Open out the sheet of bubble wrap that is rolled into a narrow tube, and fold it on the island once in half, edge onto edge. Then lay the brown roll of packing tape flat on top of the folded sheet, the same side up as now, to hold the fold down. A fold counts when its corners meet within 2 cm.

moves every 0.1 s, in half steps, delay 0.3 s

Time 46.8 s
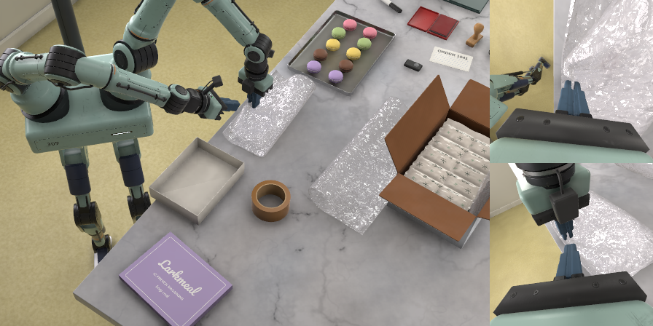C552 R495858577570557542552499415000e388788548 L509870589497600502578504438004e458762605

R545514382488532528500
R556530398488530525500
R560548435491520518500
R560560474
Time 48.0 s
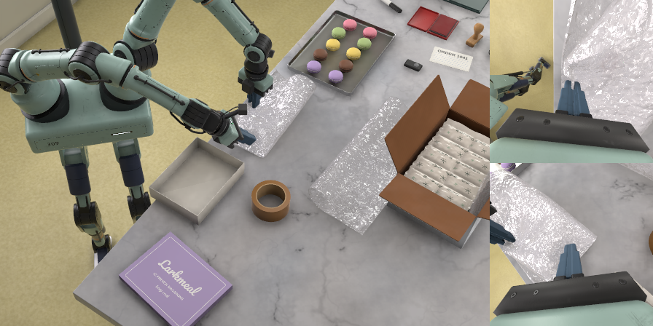C552 R507864548564574522532501405000e403798560 L509870589497600502578504437004e458762605

R446488535500484500500
R447488529500476500500
R450486530500472500500
R452488528501472502500
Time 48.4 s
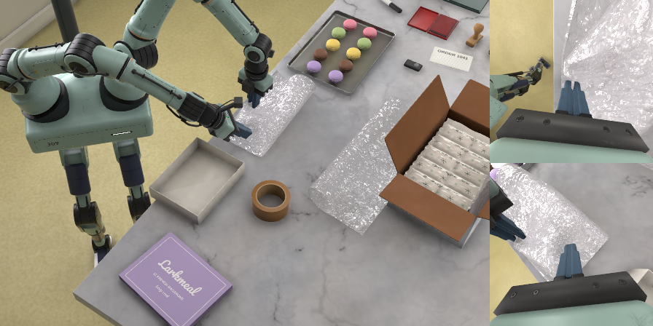C552 R503864556564573522532500405000e399792561 L509870589497600502578504437004e458762605

R457490525501480502500
R460492523501488502500
R465496519500494500500
R471498518
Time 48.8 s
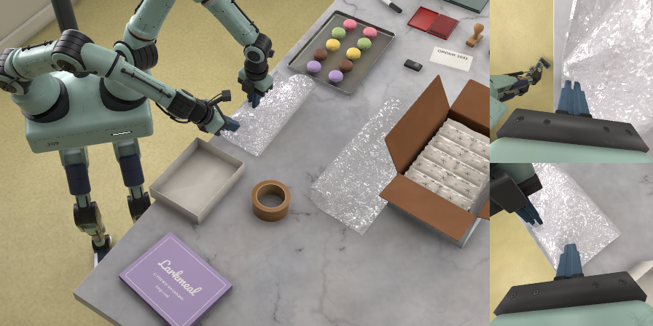C552 R496862560561573529543500410000e394786557 L509870589497600502578504437004e458762605

R481500511
hold
R497500502
hold
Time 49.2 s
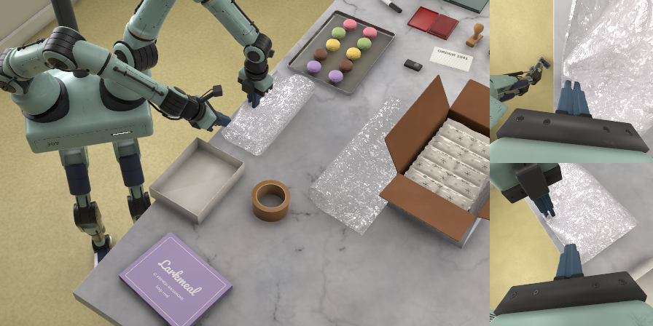C552 R489861564559573534550500413000e389783556 L509870589497600502578504437004e458762605

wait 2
R502498503502504499500
R506496508502508496500
R508490519503516491500
R511486526505524487500
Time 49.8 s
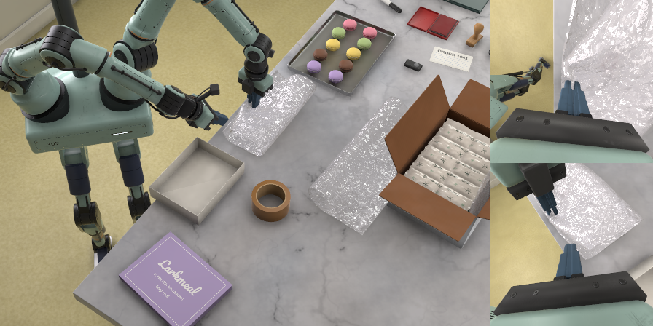C552 R487861565559573534550500413000e388782556 L509870589497600502578504437004e458762605

R514482531506534481500
R519484535507538478500
R525488536506542477500
R531492535506542477500
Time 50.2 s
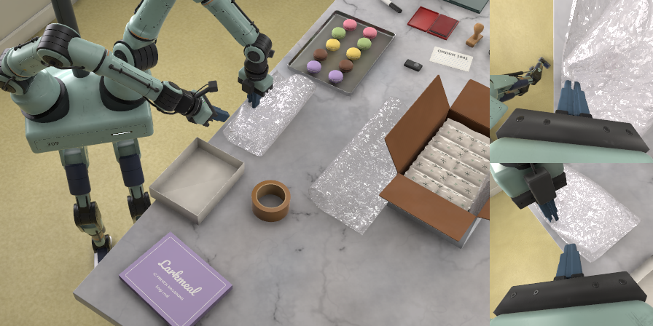C552 R489859568566569530542500409000e387780556 L509870589497600502578504437004e458762605

R539498532504542478500
R544500528503542476500
R547502526502540474500
R547508526502538474500
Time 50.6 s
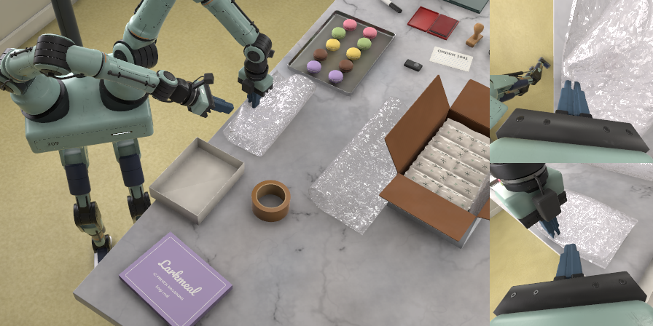C552 R492858573578561518523499403000e384782550 L509870589497600502578504437004e458762605

R538524520501530480500
R529540517501522487500
R514548510500512493500
R507546507
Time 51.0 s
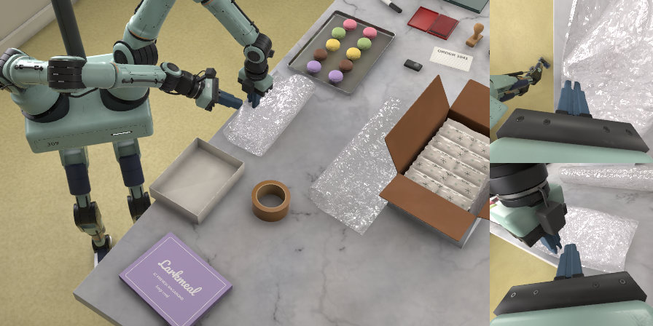C552 R499858578587550500500499400000e391794545 L509870589497600502578504437004e458762605

R502536503
R501528502
R502518499
R500514500
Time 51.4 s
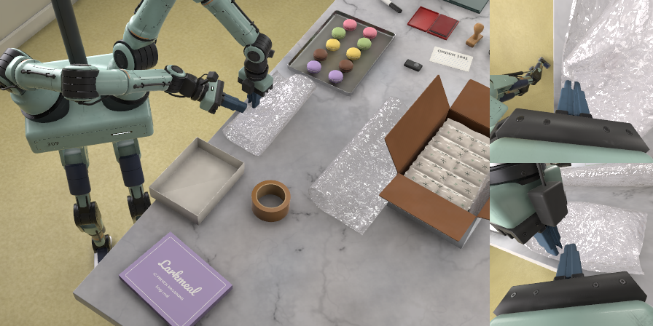C552 R502864580589544491491500400000e397802546 L509870589497600502578504437004e458762605

R500512500501500502500
hold
hold
R500502500
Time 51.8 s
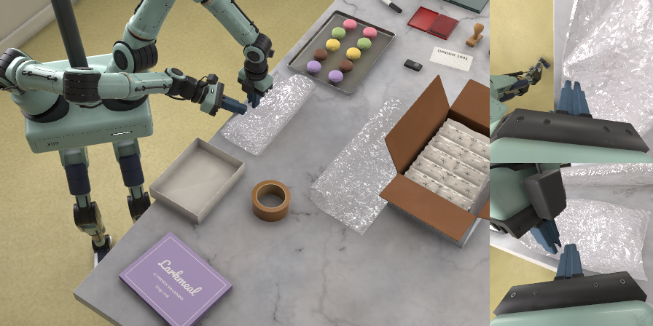C552 R503867580590543491490500400000e398805546 L509870589497600502578504437004e458762605

R500494500501502504500
R495490496501508504500
R490488492499518503500
R484490487501528502500e506478527
R480494485501534502500
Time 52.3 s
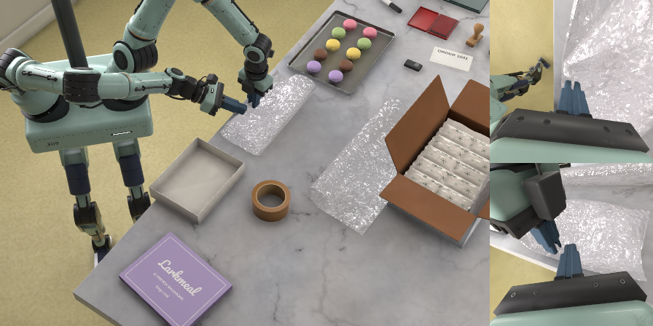C552 R502866580590543491490500401000e398804546 L509870589497600502578504437004e458762605

R480498485501534502500
R482504488499530503500
R489512491499522503500
R494520495
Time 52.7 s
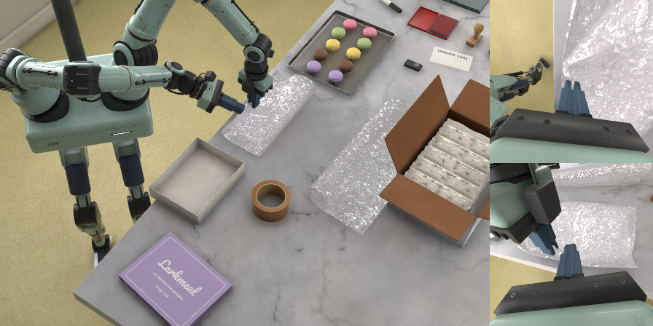C552 R500864578587544480477500403000e399801549 L509870589497600502578504437004e458762605

R498522497500506500500
R499520498
L500504500
L499500498
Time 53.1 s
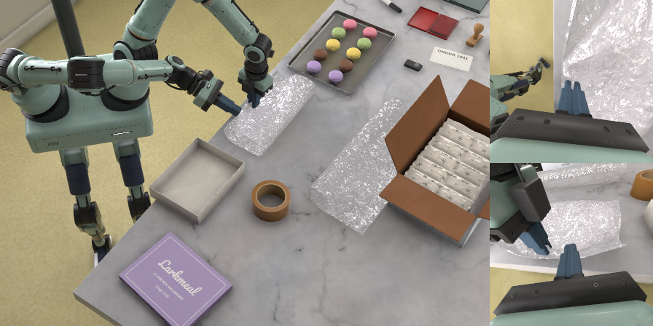C552 R498866577583545468464500407000e401801553 L509870589497600502578504437004e458762605

L496498498500502500500
L492498496500506500500
L492500496500508500500
L492504496
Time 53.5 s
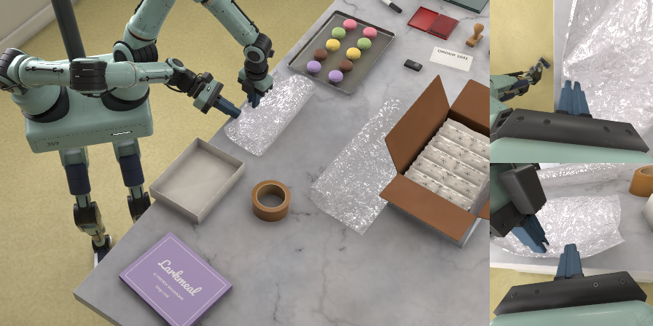C552 R498868577583545467463500407000e402803553 L509870589497600502578504437004e458762606

L496506498500504500500
L497508499
hold
hold
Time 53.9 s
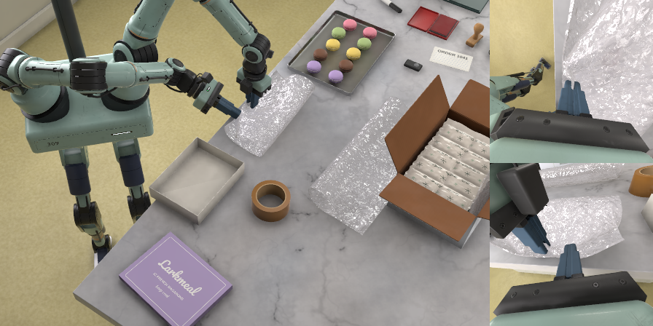C552 R498868577583545467463500407000e402803553 L508870589497600503576504435004e457761606

hold
R498492501
R499478503
R503466505500492500500
R513462508500482500500
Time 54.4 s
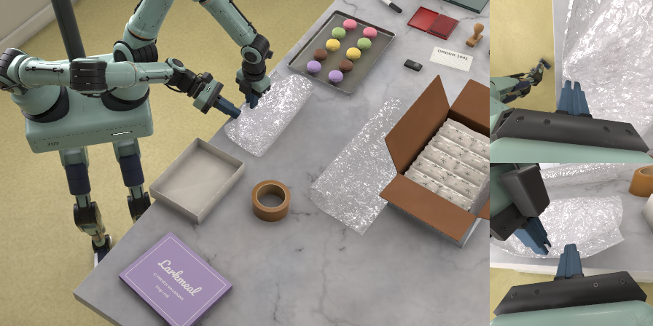C552 R498868577583545467463500407000e402803553 L508870589497600503575504434004e457761606

R520474508500472500500
R526488509500468500500 L499506498
R522512507500472500500
R515528507
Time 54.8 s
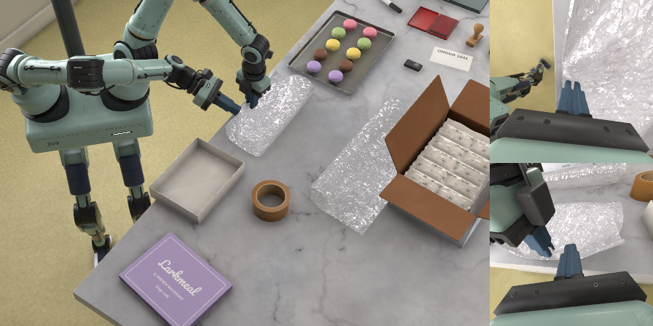C552 R498864577584545470466500406000e400800552 L508870589497600502575504434004e457761606

R507534503502490499500 L500506500
R504530502 L500506500499502503510
R502520499 L500504500499502503503
R500514500500500500500 L500502500
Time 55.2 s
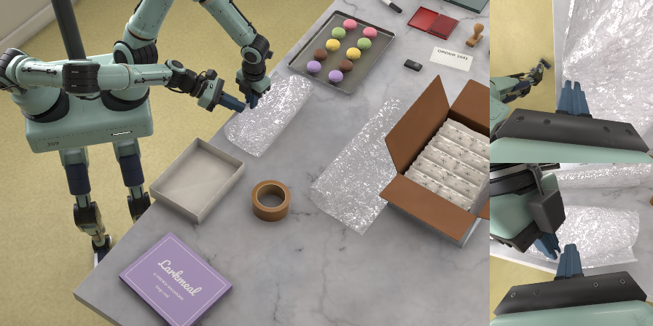C552 R501864579588545483481500402000e398801549 L508870589497600503575504434004e457761606

L502502499500500500496
L501498502500500500509
L500496500
L502492499
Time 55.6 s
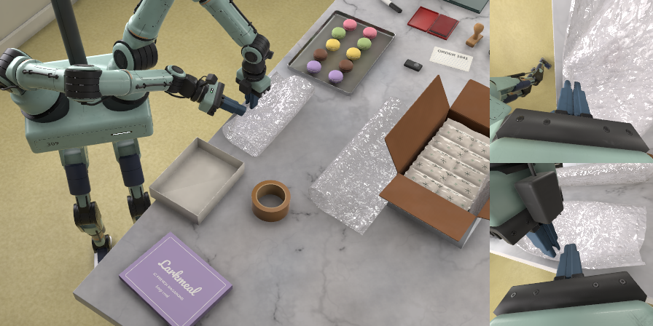C552 R502867579589544485483500401000e399804547 L507870588496600502575504434006e457761606

L502478499
L504460499
L505440497
L510424490500500500511
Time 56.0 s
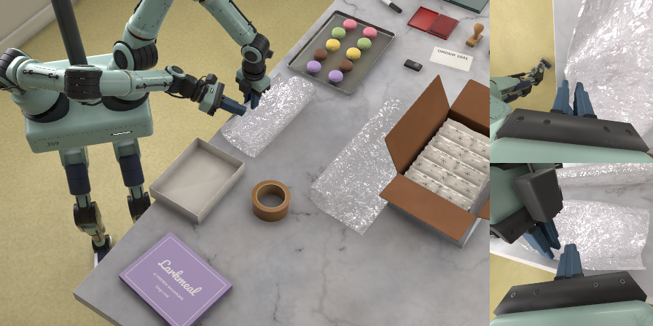C552 R502867579589543485483500401000e399804547 L507869589497600502575504434015e457761607

L525416466
L542412442500500500512
L555418414501502502500
L557426395501506502504
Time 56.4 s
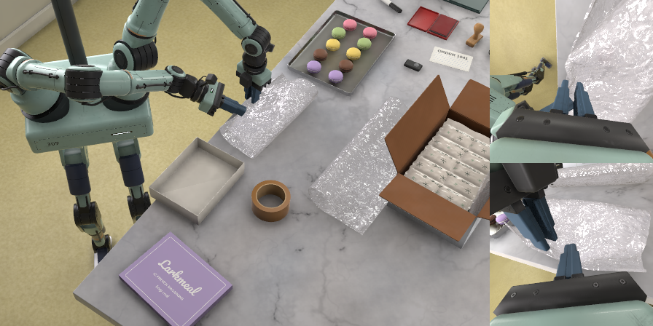C552 R502867579589543485483500401000e399804547 L508863588497600502575504434015e453760610

L546442379500514500500
L530460368499524498500
L515480359497534499500
L502494355497540499500
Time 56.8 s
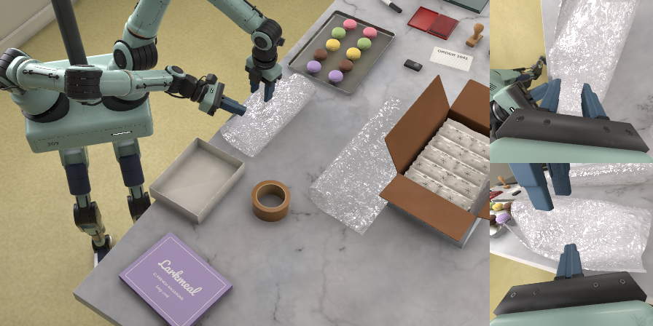C552 R502867579589543485483500401000e399804547 L514849579497600502574504433041e455761606

L497502354497542499500
L494504354496542498500
L491504353496544498500
L491504353496544498500
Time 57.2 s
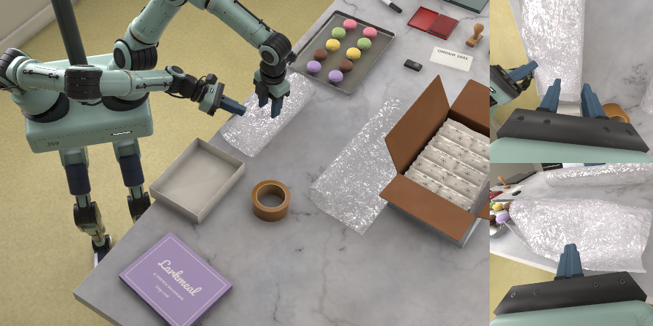C552 R502867579589543485483500401000e399804547 L519842555497600502562504422040e461765595

L492508355497544499500
L493516362497542499500
L494542385497534499500
L496566416497526499500
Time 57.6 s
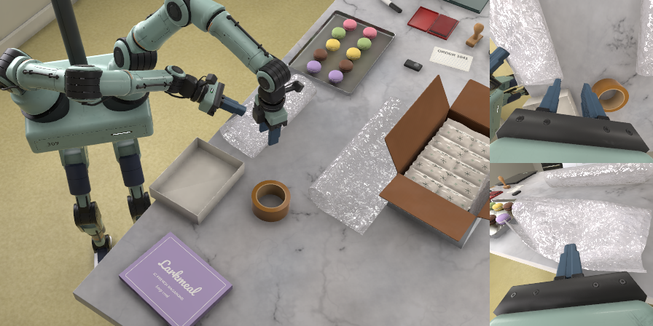C552 R502867579589543485483500401000e399804547 L518842534498600502545502411040e466771581

L498572451
L500562478e501518477
L500536493
L500518500
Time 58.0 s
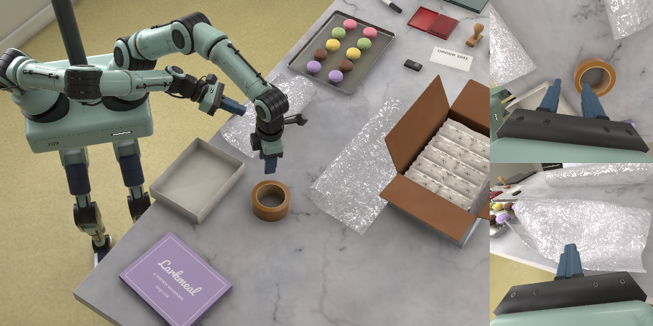C552 R502867579589543485483500401000e399804547 L517847511499600501522501402040e469782567

hold
hold
hold
hold
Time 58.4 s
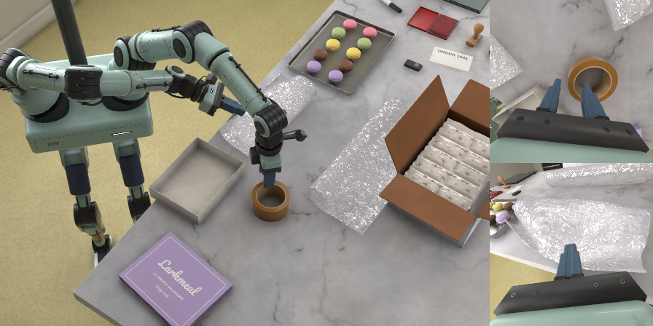C552 R502867579589543485483500401000e399804547 L516855508499600500519500402040e469784564

hold
L502512499
L503524501
L506542501
L506554501
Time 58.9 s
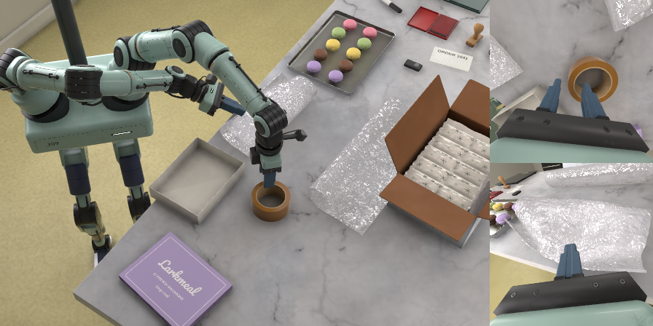C552 R502867579589543485483500401000e399804547 L516855508499600500519500402040e469784564

L507554500
L506544501
L503528501
hold
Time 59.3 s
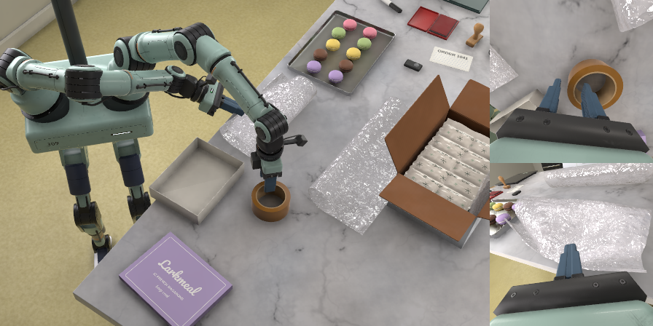C552 R502867579589543485483500401000e399804547 L517862508499600500519500402040e470786564

hold
L501500502500500500460
hold
hold
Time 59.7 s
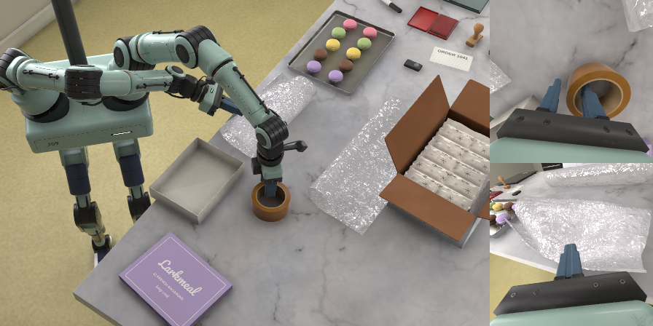C552 R502867579589543485483500401000e399804547 L517866508499600500519500402040e471787563

hold
L502502499
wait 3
L500488500
L500470500
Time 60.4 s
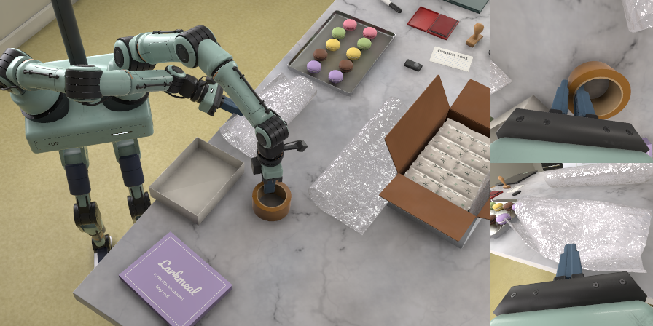C552 R502867579589543485483500401000e399804547 L518866509499600500519500402017e471787563

L500436500
L501408504
L501392526
L501394555
L505422591
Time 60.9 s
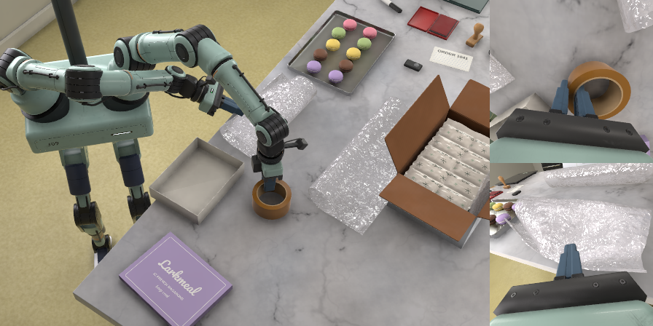C552 R502867579589543485483500401000e399804547 L518862509499600500519501402017e471786563

L505454620
L506480639
L506488644
L506492644
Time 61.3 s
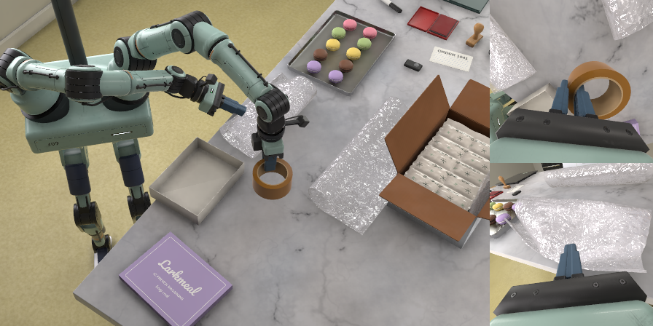C552 R502867579589543485483500401000e399804547 L518846515499600500519500402017e468779570

L505492642
L505494645
L505492645
L505492645
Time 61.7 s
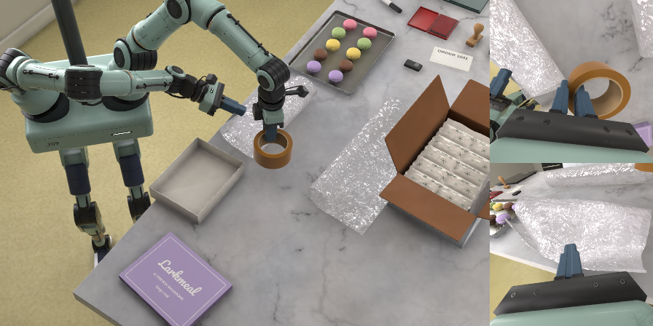C552 R502867579589543485483500401000e399804547 L519843538499600500519500402017e464768587

L505492645
L504498643
L502508637
L493538614
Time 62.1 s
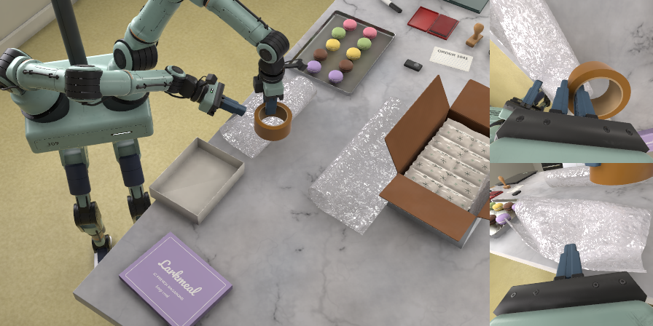C552 R502867579589543485483500401000e399804547 L519842561499600500519500402017e459763600

L484566586
L477590552
L477594530
L480580514
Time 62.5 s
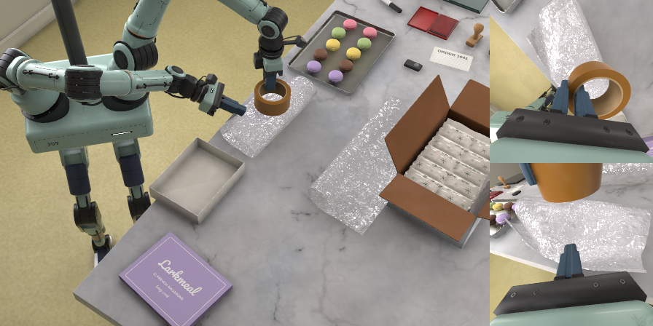C552 R502867579589543485483500401000e399804547 L520843584499600500519500402017e454760609

L487562506
L494542502
L498532501
hold
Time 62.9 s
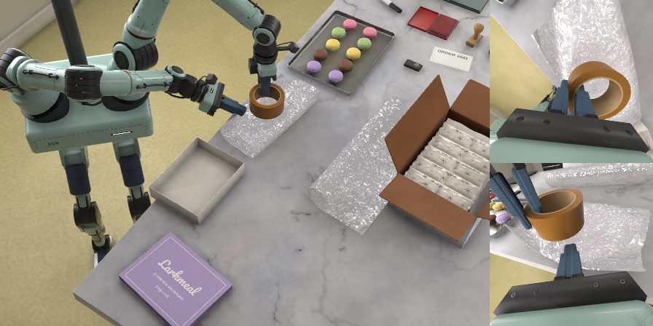C552 R502867579589543485483500401000e399804547 L516858591499600500519501402017e455760608

L501510502
hold
hold
hold
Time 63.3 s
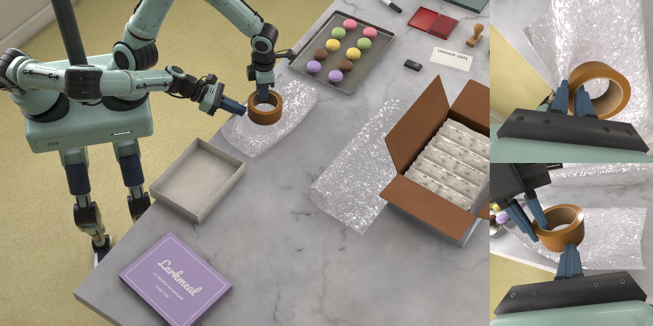C552 R502867579589543485483500401000e399804547 L515864591499600500519501402017e457761607

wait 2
R494500502
R487488499
R477468491
R468450478 L500502500500500500500
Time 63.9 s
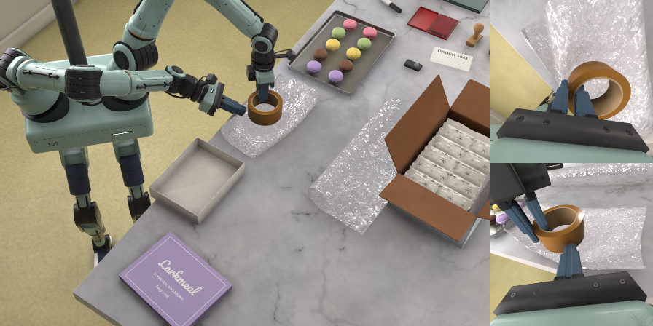C552 R502867579589543485483500401000e399804547 L515864591499600500519500402017e457761607

R455432456499498503500
R449430433500494507500
R458444417499484516500
R476464415499476523500
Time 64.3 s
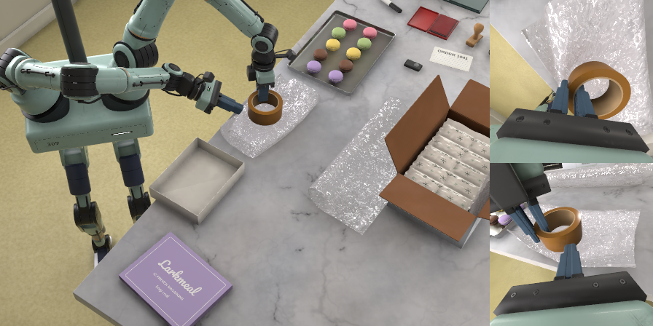C552 R500864578588544485483500401000e396800546 L515864591499600500519500402017e457761607

R493484430500474524500
R503494447500476522500e479448534
R504504463501478519500e500448560
R506506467500480517500
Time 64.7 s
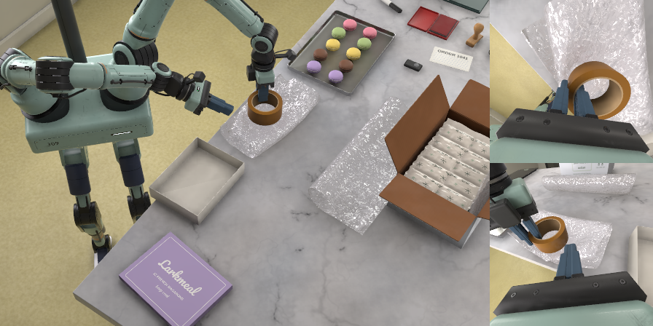C552 R492854568587548489488499401000e383789541 L515864591499600500519500402017e457761607

R507506471500482514500
R510492472500486510500e539458628
R508488473498486508500e535478600
R504490471498488508500
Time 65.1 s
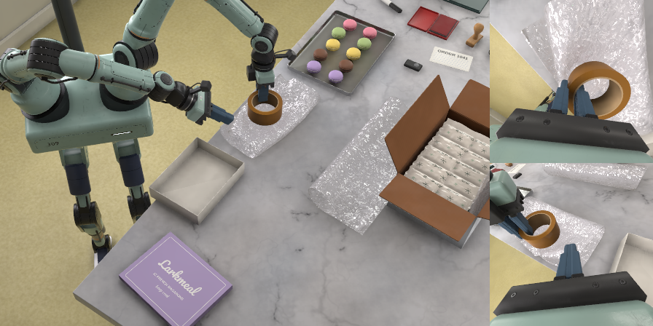C552 R492854558580560501503498400000e382781549 L515864591499600500519500402017e457761607

R502500472498488511500
R503504466499484516500
R505508455499478523500
R508518448498474526500
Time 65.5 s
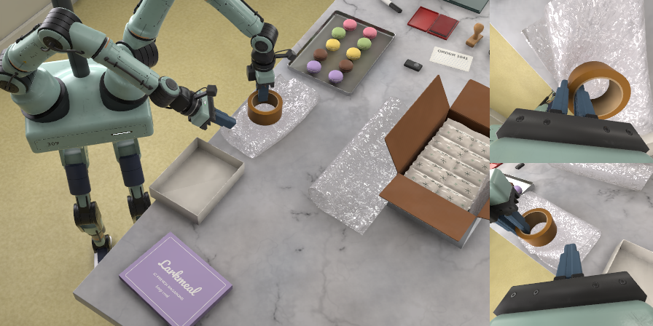C552 R494853554576564508512498401000e387776566 L515864591499600500519500402017e457761607

R509540450499478523500
R517558464499484516500
R526564482
R539554500
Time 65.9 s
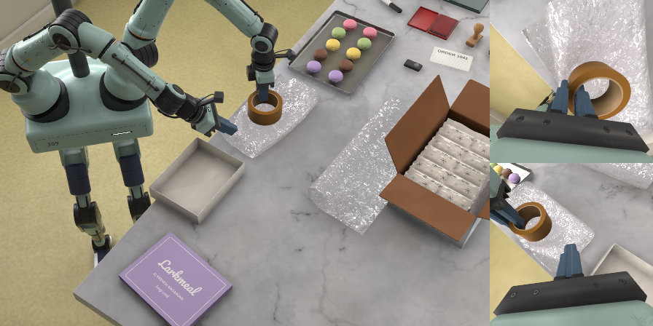C552 R495853547568572515523499403000e393780568 L515864591499600500519500402017e457761607

R550538517
R551522525
R545514534
R526508538
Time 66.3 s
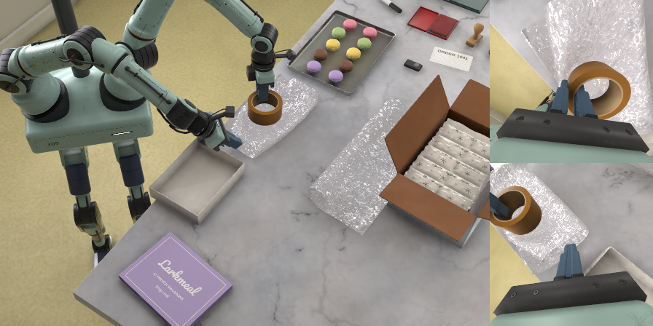C552 R498863543561577520529501404000e401791565 L515864591499600500519500402017e457761607

R500504539
R477500540
R461498539502496499500
R458496538502490499500
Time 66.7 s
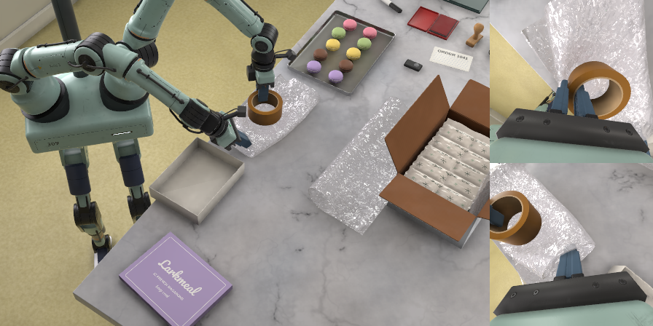C552 R506866548561576519529501404000e405797567 L515864591499600500519500402017e457761607

R459496536501482497500
R461492532502472496500
R462492529504462495500
R462490526504458495500
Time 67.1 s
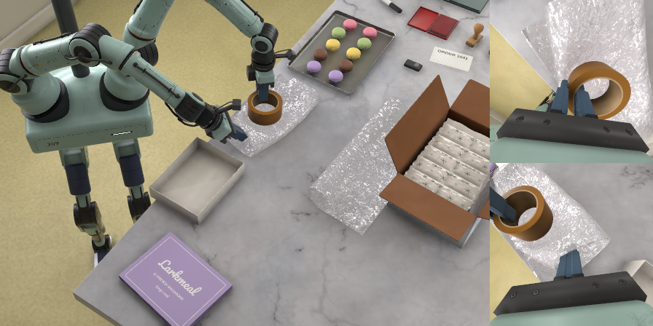C552 R501866554562576521531501405000e402791569 L515864591499600500519500402017e457761607

R467490525504460495500
R467492523502466496500
R467492523502476499500
R469492522502484499500
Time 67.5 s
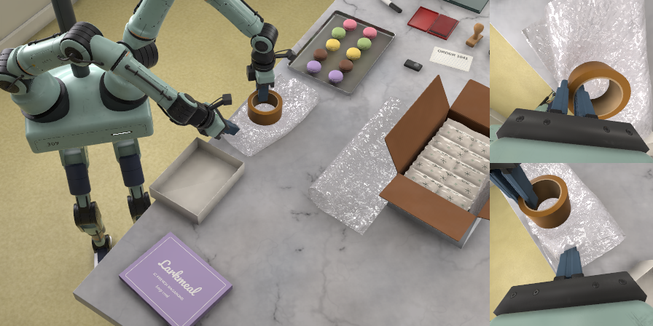C552 R495864559559574532547501412000e398787565 L515864591499600500519500402017e457761607

R469492519e483478507
R476494514e486480507
hold
R493498505
